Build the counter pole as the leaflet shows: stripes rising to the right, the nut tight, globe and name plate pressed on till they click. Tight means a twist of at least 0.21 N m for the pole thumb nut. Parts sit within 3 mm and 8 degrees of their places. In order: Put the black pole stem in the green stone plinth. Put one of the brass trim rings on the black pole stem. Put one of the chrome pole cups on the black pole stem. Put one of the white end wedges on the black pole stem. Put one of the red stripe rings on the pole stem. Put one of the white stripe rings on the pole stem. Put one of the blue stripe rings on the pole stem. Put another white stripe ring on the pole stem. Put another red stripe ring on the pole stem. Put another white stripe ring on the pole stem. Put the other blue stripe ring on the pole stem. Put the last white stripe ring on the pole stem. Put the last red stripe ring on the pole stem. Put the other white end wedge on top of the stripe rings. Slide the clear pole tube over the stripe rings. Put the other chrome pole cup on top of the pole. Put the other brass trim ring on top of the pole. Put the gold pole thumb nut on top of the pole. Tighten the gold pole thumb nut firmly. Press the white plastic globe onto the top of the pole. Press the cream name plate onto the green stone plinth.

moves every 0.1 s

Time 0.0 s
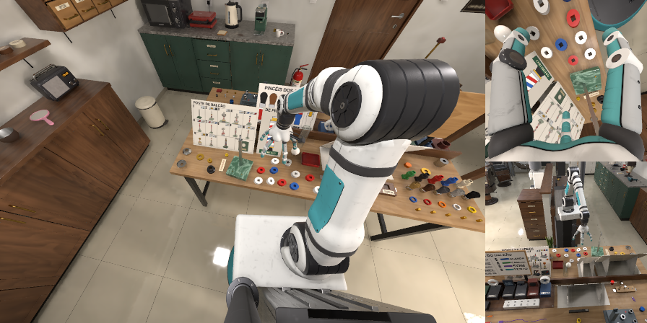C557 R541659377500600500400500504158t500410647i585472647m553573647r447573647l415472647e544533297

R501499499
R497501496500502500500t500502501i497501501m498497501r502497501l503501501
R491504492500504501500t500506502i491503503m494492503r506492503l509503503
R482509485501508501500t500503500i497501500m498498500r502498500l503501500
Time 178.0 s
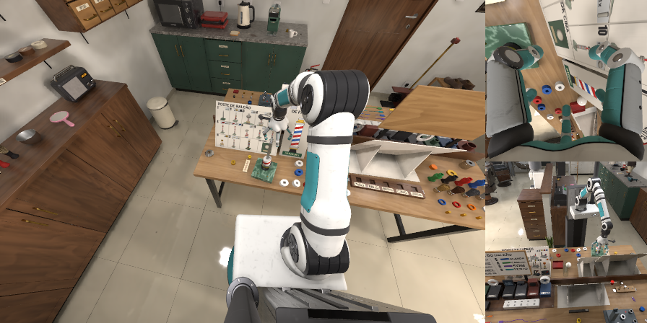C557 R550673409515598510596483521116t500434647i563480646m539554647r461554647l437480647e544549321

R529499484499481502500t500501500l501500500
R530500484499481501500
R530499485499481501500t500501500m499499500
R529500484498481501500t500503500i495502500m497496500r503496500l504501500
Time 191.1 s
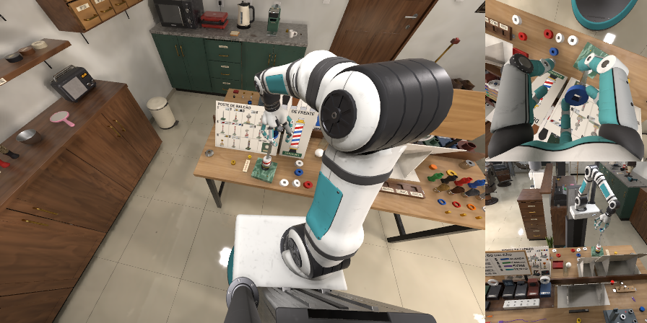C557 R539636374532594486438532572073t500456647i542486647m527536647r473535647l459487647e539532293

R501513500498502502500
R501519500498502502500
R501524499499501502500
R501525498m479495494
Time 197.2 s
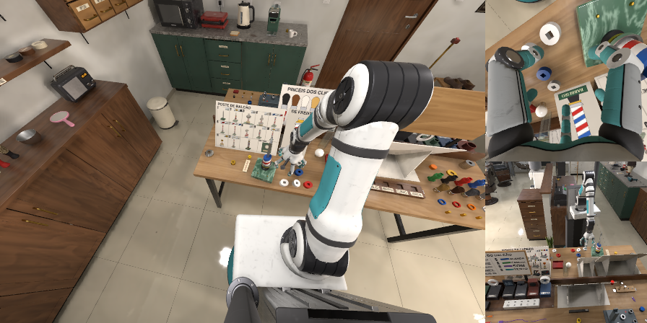C557 R561687372505599511506489599115t500435647i562480646m539553647r461553646l438480647e551540309

R509506507497518500500t500502500i497501501m499498500r502498501l503501500
R508506508497518501500t500506500i492503501m495494500r505493501l508503500
R508506507497518501500t500499500i499501500m499500500r501499500l500500499
R509506507497518502500t500502500i495502500m497496500r503496500l504501500
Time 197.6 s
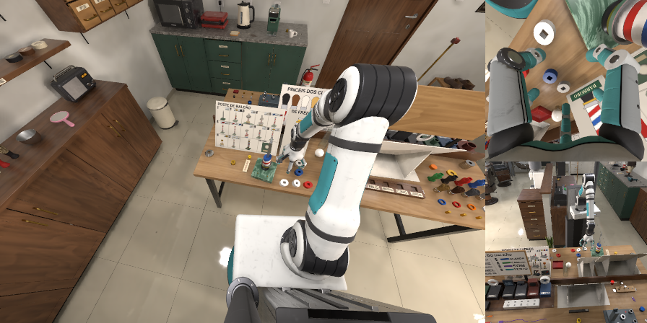C557 R565690375506600505533493594106t500438647i557481647m536550647r464549647l443482647e553544315

R509507507498518502500t500498500i503499500m501502500r498502500l497499500
R509506507499519503500i502499500m501501500r499502500
R508506507499519503500t500500499l498499500
R508506507499518503500t500501500i501500500r500501500
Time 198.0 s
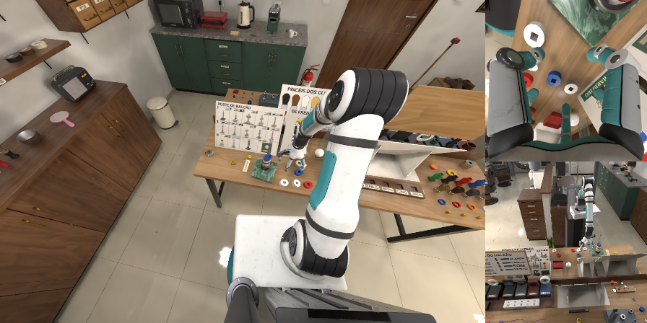C557 R568693378503600500558498582109t500437647i559481647m537551647r463550647l440481647e556548319

R509506507499518503500
R509506507499518503500i499500500m500499500r500499500l501500500
R509507507499518503500
R509507507499518503500t500501500l501501500
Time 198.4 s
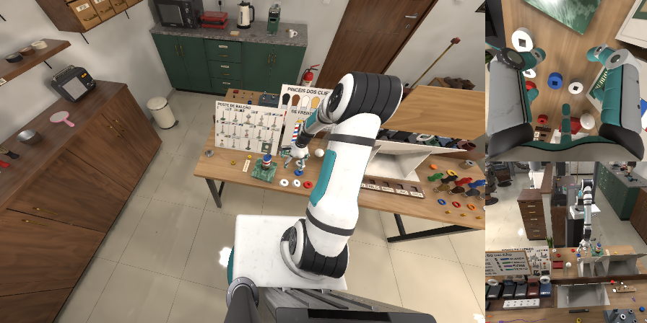C557 R572697382498600498578502563109t500438647i559481647m537550647r463550647l441480647e559552323

R509506508499518503500t500503500i497501500m498497500r502497500l504502500
R508506508499518503500t500507499i491503499m494493499r506493499l509503499
R508506507499518504500t500499500i500500499m500500499r501500500l501500500
R509506507499518503500t500499500i501500500m500501500r499501500
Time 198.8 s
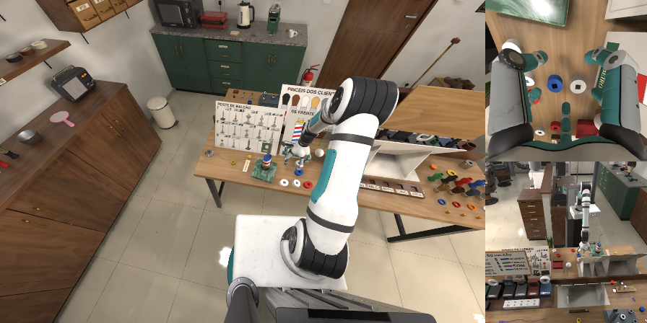C557 R575700385493600497591508540098t500442646i554482646m533546646r467546646l446483646e563557326

R509507507500518503500
R508508506500517503500r499501500
R507508504499513502500
R505509502499509501500
